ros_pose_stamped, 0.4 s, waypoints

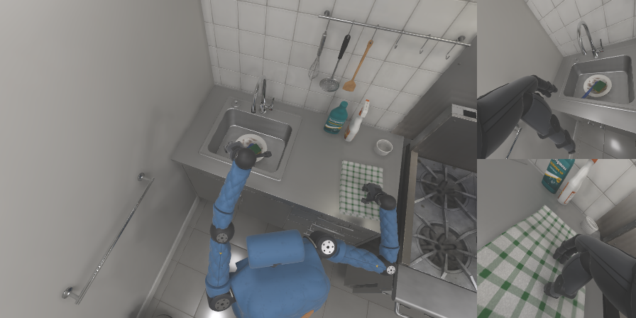R 232 -644 189, -1 0 -100, 80 -60 -1, 53, tips 17 12 124, 27 81 124, 6 82 124, -16 81 121. L 525 -34 576, 0 0 -100, -100 0 0, 96, tips 17 13 122, 29 -106 123, 6 -107 125, -18 -107 121. Camera 60 135 1491, 45 -16 -88, -39 -92 -4
right_pose: {position: {x: 0.2315, y: -0.6444, z: 0.1887}, orientation: {x: -0.895, y: -0.445, z: 0.004, w: 0.003}}
right_gripper: {position: 0.0529}
right_thumb: {thumb_x: 0.0167, thumb_y: 0.0122, thumb_z: 0.1235}
right_index: {index_x: 0.0267, index_y: 0.0814, index_z: 0.1244}
right_middle: {middle_x: 0.0056, middle_y: 0.0819, middle_z: 0.1244}
right_ring: {ring_x: -0.0156, ring_y: 0.0807, ring_z: 0.1207}
left_pose: {position: {x: 0.5251, y: -0.0341, z: 0.5763}, orientation: {x: 0.707, y: -0.707, z: -0.002, w: 0.000}}
left_gripper: {position: 0.0960}
left_thumb: {thumb_x: 0.0168, thumb_y: 0.0126, thumb_z: 0.1220}
left_index: {index_x: 0.0291, index_y: -0.1060, index_z: 0.1235}
left_middle: {middle_x: 0.0056, middle_y: -0.1069, middle_z: 0.1246}
left_ring: {ring_x: -0.0180, ring_y: -0.1070, ring_z: 0.1210}

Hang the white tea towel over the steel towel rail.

right_pose: {position: {x: 0.2305, y: -0.6445, z: 0.1880}, orientation: {x: -0.895, y: -0.445, z: 0.006, w: 0.007}}
right_gripper: {position: 0.0406}
right_thumb: {thumb_x: 0.0167, thumb_y: 0.0185, thumb_z: 0.1236}
right_index: {index_x: 0.0265, index_y: 0.0740, index_z: 0.1246}
right_middle: {middle_x: 0.0056, middle_y: 0.0744, middle_z: 0.1246}
right_ring: {ring_x: -0.0153, ring_y: 0.0727, ring_z: 0.1207}
left_pose: {position: {x: 0.5249, y: -0.0340, z: 0.5766}, orientation: {x: 0.707, y: -0.707, z: -0.001, w: 0.000}}
